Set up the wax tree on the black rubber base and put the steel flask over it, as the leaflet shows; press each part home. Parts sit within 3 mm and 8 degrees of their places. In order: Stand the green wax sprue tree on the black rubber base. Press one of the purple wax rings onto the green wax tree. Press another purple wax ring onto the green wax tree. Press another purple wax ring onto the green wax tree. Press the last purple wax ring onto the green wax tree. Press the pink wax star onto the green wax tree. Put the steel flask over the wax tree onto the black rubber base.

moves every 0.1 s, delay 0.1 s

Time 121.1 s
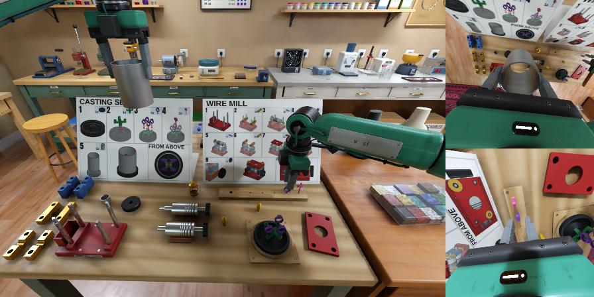C534 R554613366500600499498499400024e623553303 L445531370500600500600500491075e389508303

R500511499
R500505499
R500501499
hold
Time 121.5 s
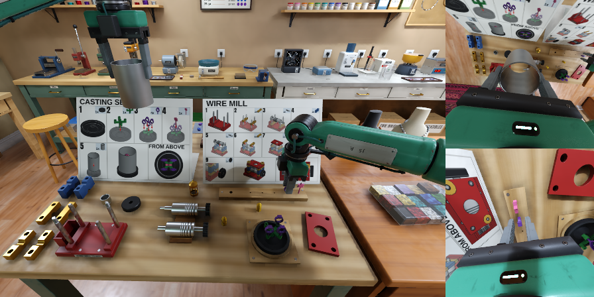C534 R554618366500600500498500400024e622556304 L445531370500600500600500491075e389508303

hold
hold
R500499499500500500476
hold
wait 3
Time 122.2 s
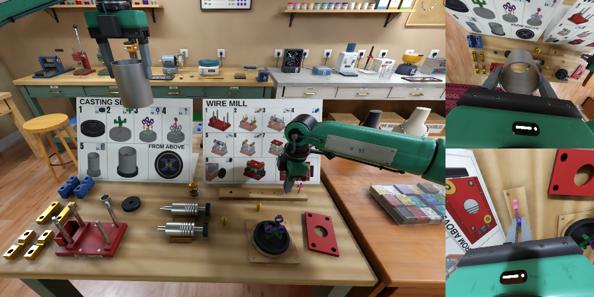C534 R554618367500600500498500400008e622556304 L445531370500600500600500491075e389509303

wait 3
R500491498
R498483496
R490477483e501488498
R480476468e500485498
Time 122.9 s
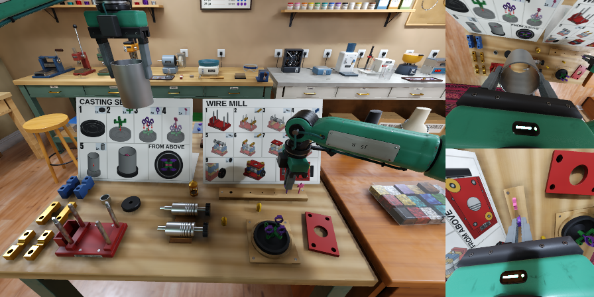C534 R553613365500600500498500400008e622554304 L445531370500600500600500491075e389509303

R473478459
R471483455
R470487454
R470490454
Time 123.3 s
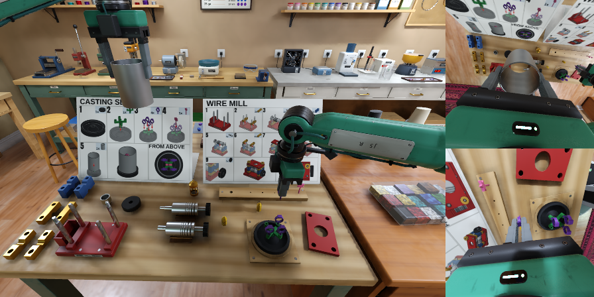C534 R541605348500600501498501400008e623548303 L445531370500600500600500491075e389508303

R473493459
R478497466
R486502477
R493505488e496500503
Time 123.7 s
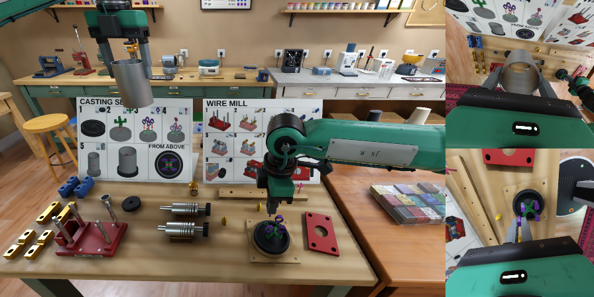C534 R530603333500600500498500400008e619546305 L445531371500600500600500491075e389508303

R498504495
hold
hold
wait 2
R500502499
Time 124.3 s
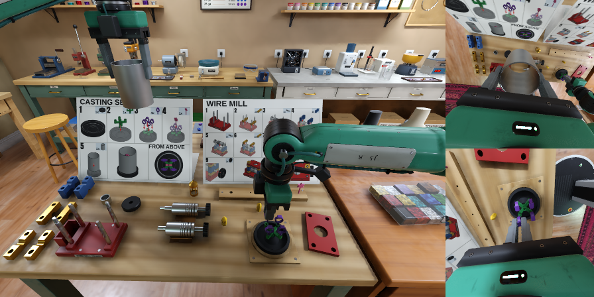C534 R529605331500600500498500400008e618546306 L445531371500600500600500491075e389509303

R500504498
R500506498
R500507499
R500508499
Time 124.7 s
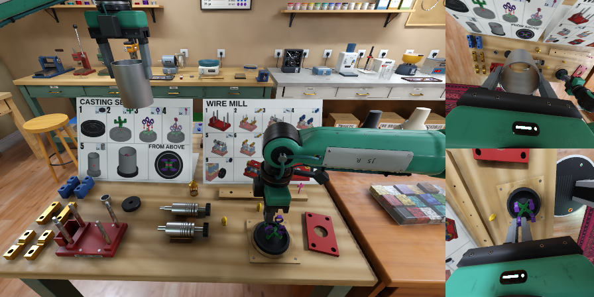C534 R529607331500600500498500400008e618547306 L445531371500600500600500491075e389509303

R500507499
hold
hold
R501500499
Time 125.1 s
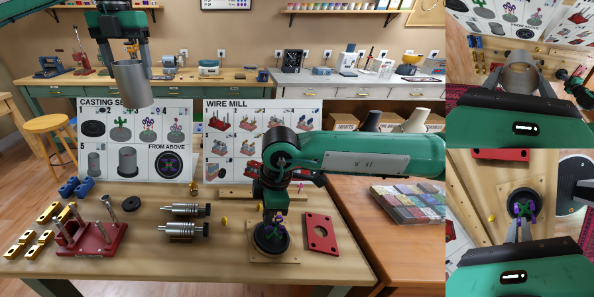C534 R529609331500600500498500400008e618548306 L445531371500600500600500491075e389509304

R501497499
R501496498
hold
hold
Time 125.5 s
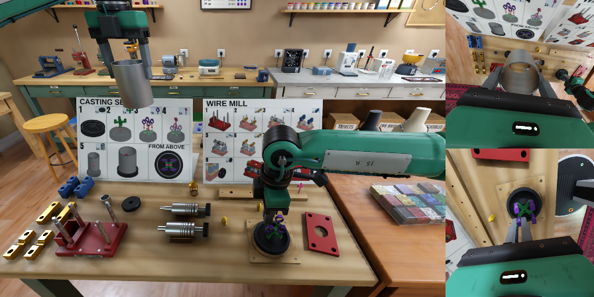C534 R529608331500600500498500400008e618548306 L445531371500600500600500491075e389509303

hold
hold
R500500499
R500501499500500500515
R501501499500500500510
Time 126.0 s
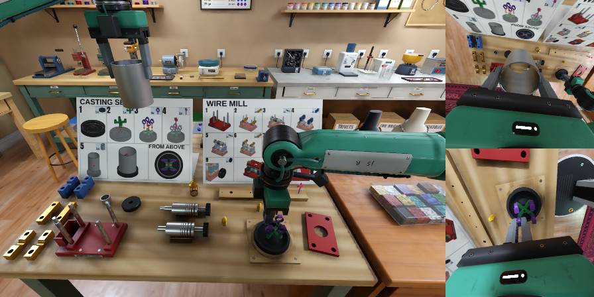C534 R529608331500600500498500400008e618548306 L445531370500600500600500491075e389509303

R501500499
hold
hold
hold
R500493499
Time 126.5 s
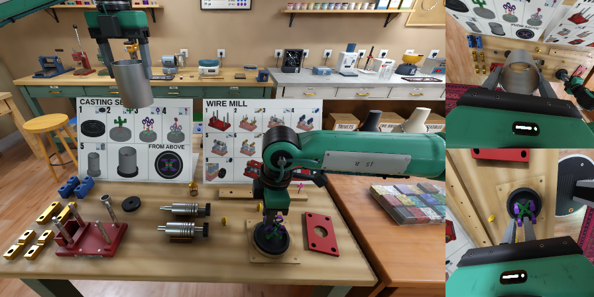C534 R529609331500600500498500400018e618548306 L445531371500600500600500491075e389509303

R502486500
R510479509
R519478518500500500504
R528484528
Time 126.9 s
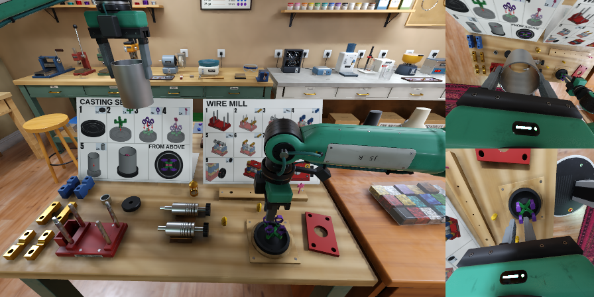C534 R531603332500600500498500400018e619546305 L445531370500600500600500491075e389509303

R534493533
R536499535e512502491
R536503536501500500500
R535506536
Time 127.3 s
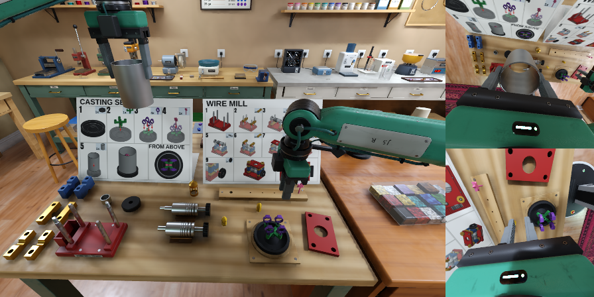C534 R544600346500600499498499400022e625546301 L445531371500600500600500491075e389509303

R535510535
R532514532
R527517526
R517520516
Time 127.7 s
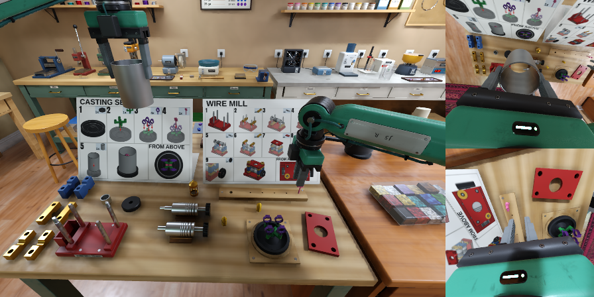C534 R559604361500600500498500400022e628550299 L445531370500600500600500491075e389509303

R508520507
R502515502
R500510500
R500504499
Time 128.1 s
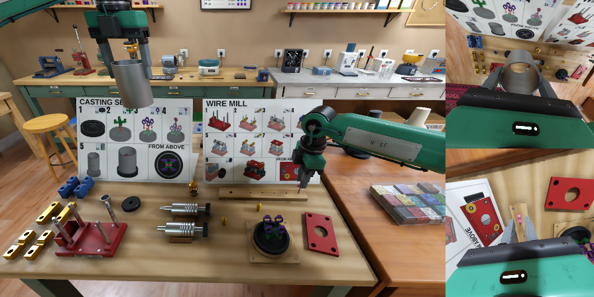C534 R564612366500600500498500400022e628554299 L445531370500600500600500491075e389509303

R500501498
hold
hold
hold
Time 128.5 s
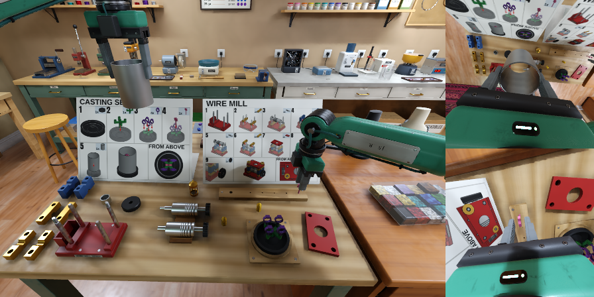C534 R564614366500600500498500400022e628554299 L445531370500600500600500491075e389509303

R500499499500500500478
hold
hold
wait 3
R500492499
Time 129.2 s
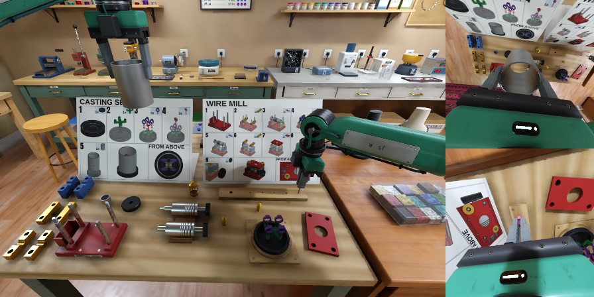C534 R564614366500600500498500400005e628554299 L445531370500600500600500491075e389509303

R499483498
R495470492
R489461484e499481498
R482460475e498479498
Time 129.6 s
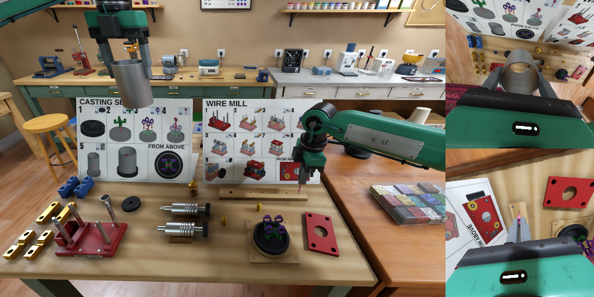C534 R563607365500600500498500400005e628552299 L445531370500600500600500491075e389509303

R476464468e497482499
R473471463e496485500
R470477460
R469485458
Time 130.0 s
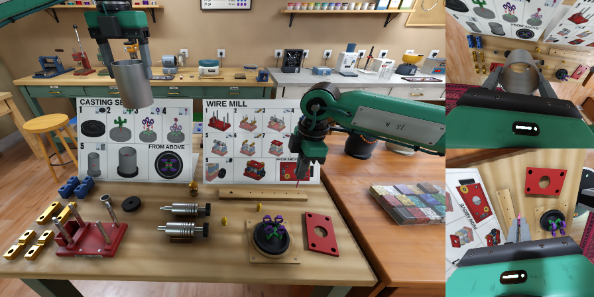C534 R553592353500600501498501400005e628543297 L445531370500600500600500491075e389509303

R467491457
R468502458
R470513460
R479523471e490506509
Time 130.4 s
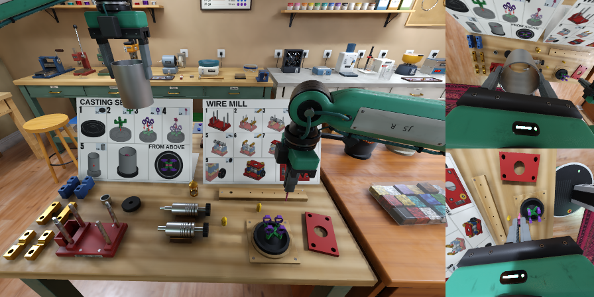C534 R539588335500600501498501400005e625540299 L445531371500600500600500491075e389509303

R488528483e494509507
R495523491
R499515496
R500506498
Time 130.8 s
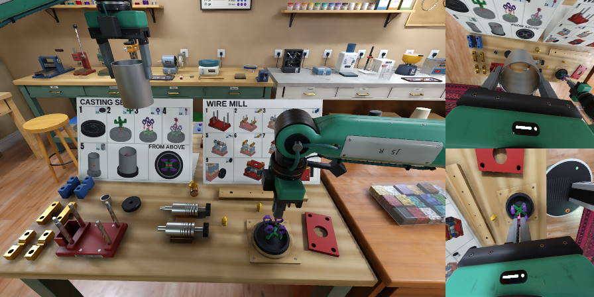C534 R533599327500600500498500400005e622543302 L445531371500600500600500491075e389509303

hold
hold
hold
hold
R500501500
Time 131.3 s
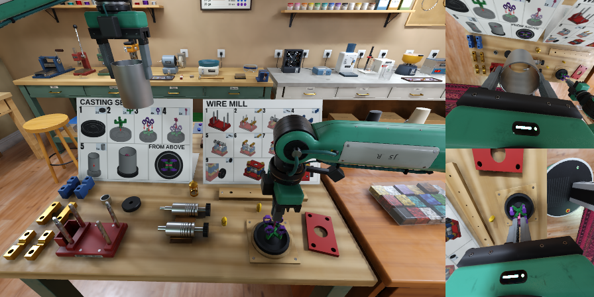C534 R533601327500600500498500400005e622544302 L445531371500600500600500491075e389509303

R500504500
R500507499
R501508499
R501507499
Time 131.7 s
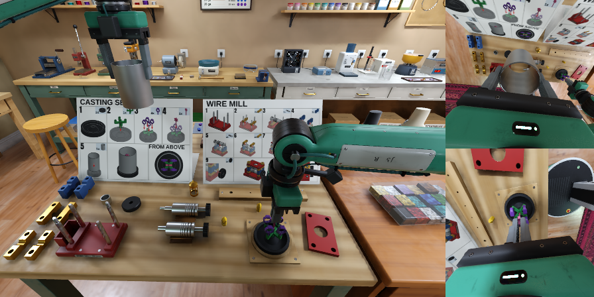C534 R532603327500600500498500400005e622545303 L445531371500600500600500491075e389509303

R500506499
R500504499
hold
R501500499
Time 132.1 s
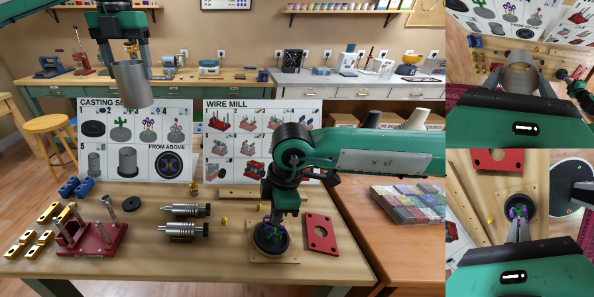C534 R532605327500600501498501400005e622546303 L445531371500600500600500491075e389509304

R501497499
R500496499
hold
hold
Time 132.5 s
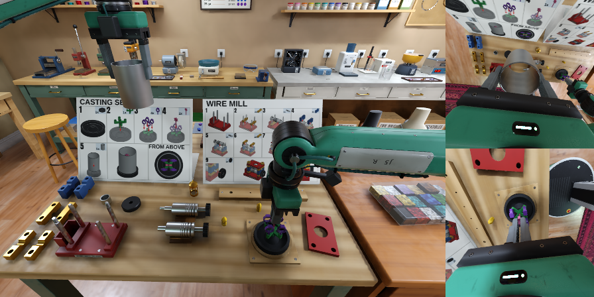C534 R532604327500600500498500400005e622546303 L445531371500600500600500491075e389509303

hold
hold
R501500499
R501502499500500500514
R501502498500500500512
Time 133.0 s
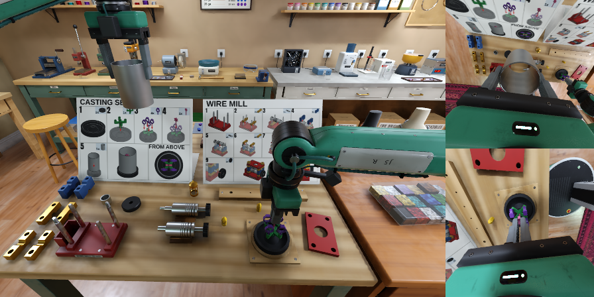C534 R533604327500600500498500400005e622546303 L445531371500600500600500491075e389509303

hold
R500499499
hold
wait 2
R501492498 L506500495
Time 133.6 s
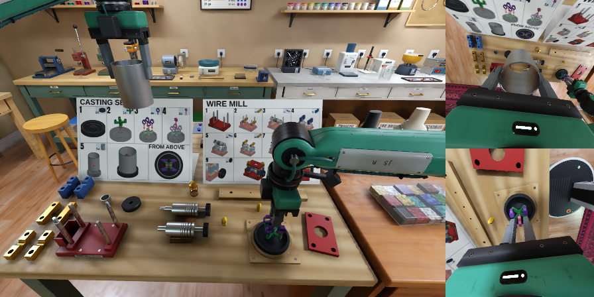C534 R532605327500600500498500400017e622546303 L445531371500600500600500491075e389509303

R504483498 L514503492
R519477497 L526507486
R535475496 L536510481
R547476495e534494467 L543513477e512498506
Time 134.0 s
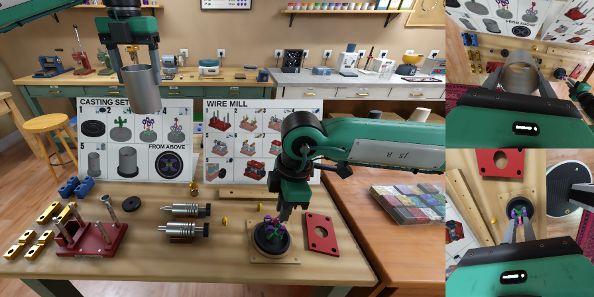C534 R538597326500600500498500400017e625544300 L453535367500600500600500491075e390509304

R552479495e535496462 L545515476e515497506
R553481495 L544516476e517497508
R553483495 L544516477e519497509
R553484495 L543517477e521497510
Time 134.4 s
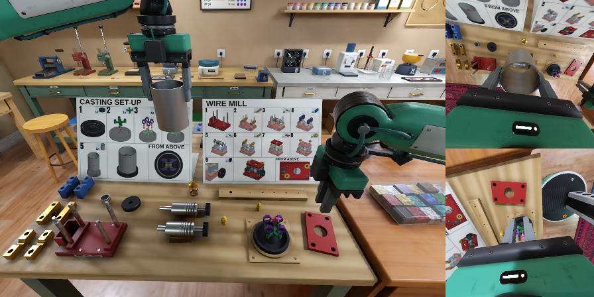C534 R560588325500600500498500400017e640542284 L471542357499600500600501491075e395507306

R554485495 L544518476e523498510
R554486495 L544518477e526497510
R552489495 L543518477e527498510
R546492495 L542519477e529498510
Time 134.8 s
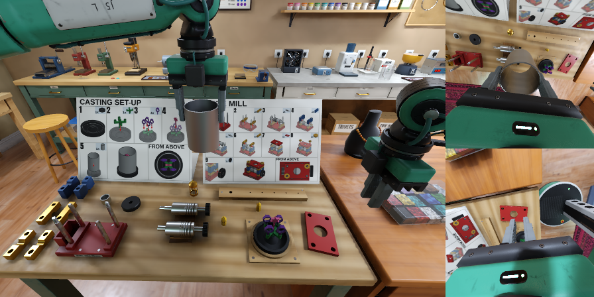C534 R583583323500600500498500400017e652545266 L490550348499600500600501491075e404505310

R538496496 L542519477e531499510
R525500497 L542521478e533500510
R514503498 L541522478e534502510
R505502499 L539523478e535503509
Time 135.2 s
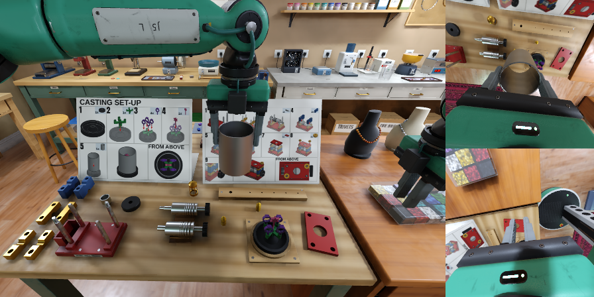C534 R598582322500600500498500400017e657548254 L509560339499600500600501491075e417505314

L539524479500500499500e536504508
L537527480e536506508
L533529481e534508508
L524528486e526509507
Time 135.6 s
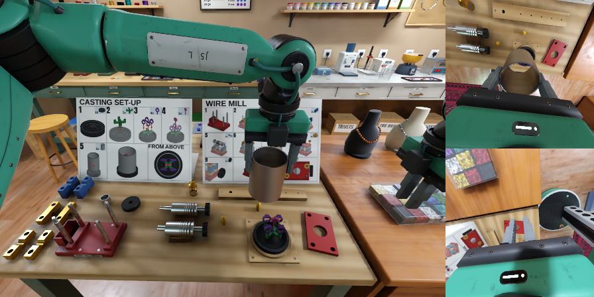C534 R599582322500600500498500400017e657549253 L526572330499600500600501491075e432506318

L515526491e519510507
L506520495e511509506
L500512498e505507504
L499504499e502504502
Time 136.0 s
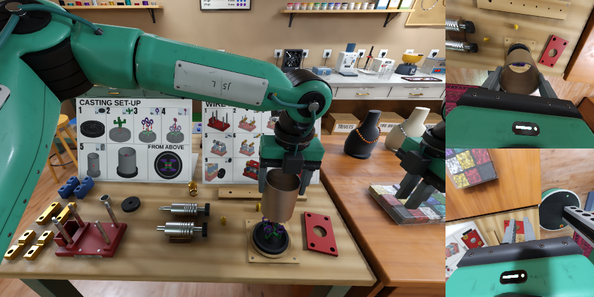C534 R599583322500600500498500400017e657549253 L532583327500600500600500491075e440509320

Le502502501
hold
R499499499
hold
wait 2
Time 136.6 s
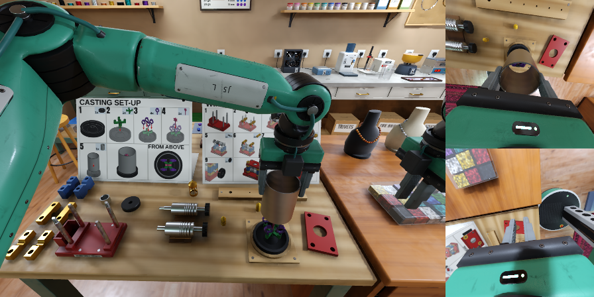C534 R599583322500600500498500400017e657549253 L532583327500600500600500491075e441510321

hold
R498498499 L497498499
R497498499
hold
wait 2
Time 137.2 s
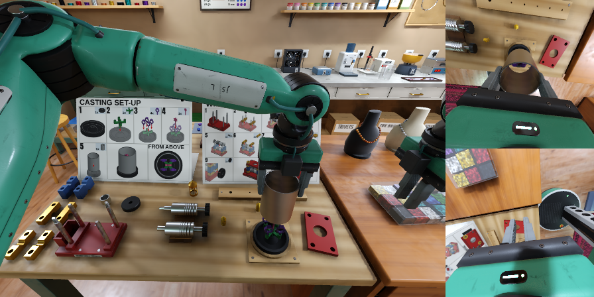C534 R598582322500600500498500400017e657549254 L531583327500600500600500491075e440510321

L498499495
L497500493
L497502493
L498503495
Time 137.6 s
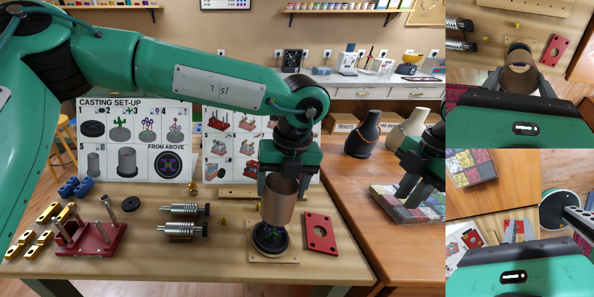C534 R598582322500600500498500400017e657549253 L531584326500600500600500491075e440510321

L498507497
L499511498
L499518498
L499524499e505510505
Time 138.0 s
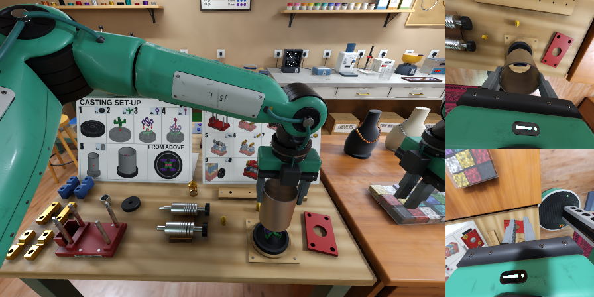C534 R598582322500600500498500400017e657549254 L531588325500600500600500491075e440511321

L498526499e506511506
R499499499 L498525499e506511506
L499521499e505510505
L499516499
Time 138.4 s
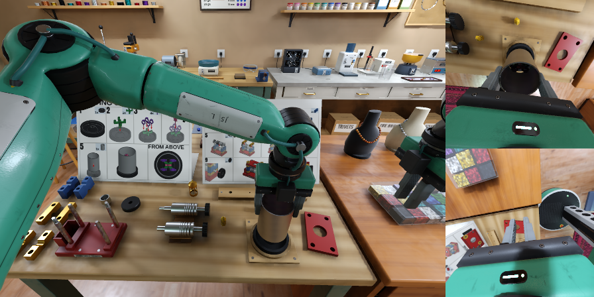C534 R598583322500600500498500400017e657549253 L530599324500600500600500491075e442516324

L499511499
L499510499
L499510499
L498510499
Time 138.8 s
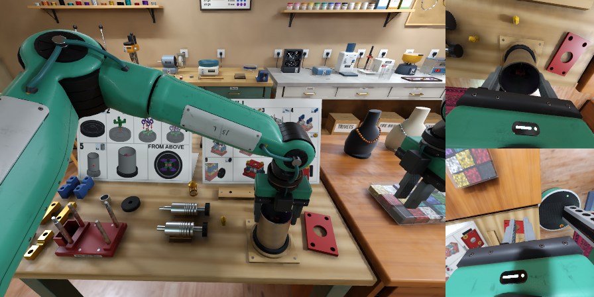C534 R598582322500600500498500400017e657549254 L531605325500600500600500491075e443518325

L498505499
L498502499
L498498499
L498494499
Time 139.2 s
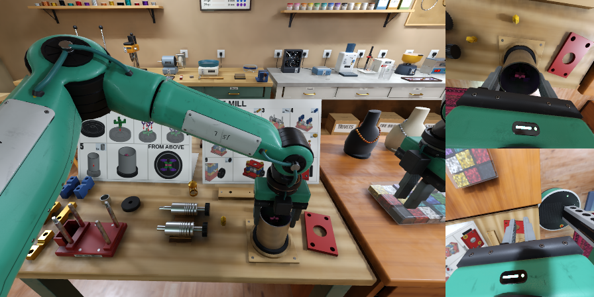C534 R598582322500600500498500400017e657549254 L531608325500600500600500491075e444520326

L498493499
hold
hold
hold
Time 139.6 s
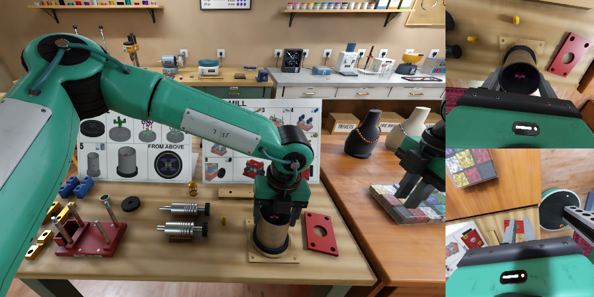C534 R598582322500600500498500400017e657549253 L531606324500600500600500491075e443519325

hold
L498499498
L498502498500500500519
hold
L499500499
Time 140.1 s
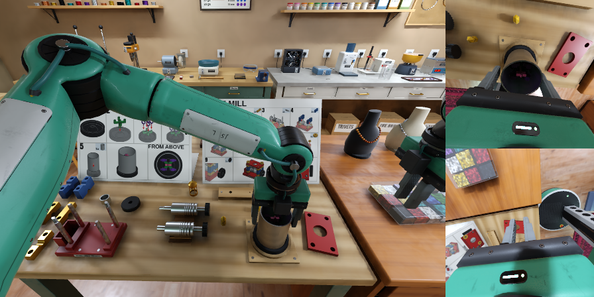C534 R598582322500600500498500400017e657549254 L530607324500600500600500491093e443519325

hold
L499498499
L499491499
L499481499e498491496
